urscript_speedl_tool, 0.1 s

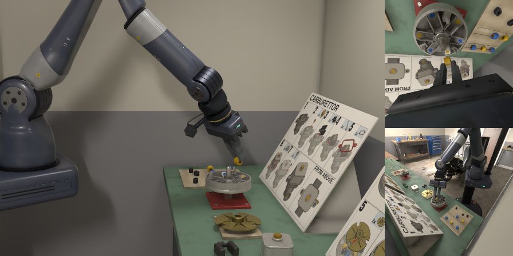R 127 331 1281, 42 85 31, -59 0 80, 14. Camera 1276, 0 20 98, 100 -2 0

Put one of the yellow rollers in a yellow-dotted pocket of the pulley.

speedl(in_tool([0.048, -0.006, 0.075, 0.00, 0.00, 0.00]), a=5)
rq_move(236)
